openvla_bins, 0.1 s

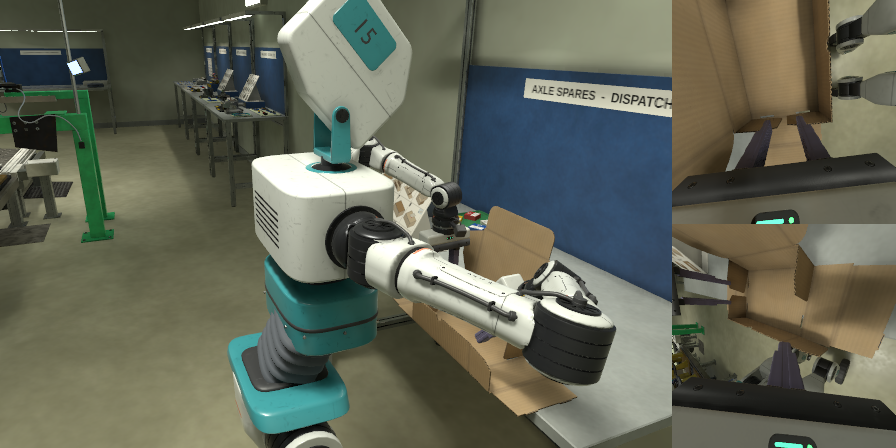R 315 240 1066, -26 54 80, 29 83 -47, 0. L 287 170 1347, 3 93 35, -93 16 -34, 46. Base. Camera 700, 0 -94 -34

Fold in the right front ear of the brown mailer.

118 138 119 129 128 128 0 128 128 128 128 128 128 95 128 128 128
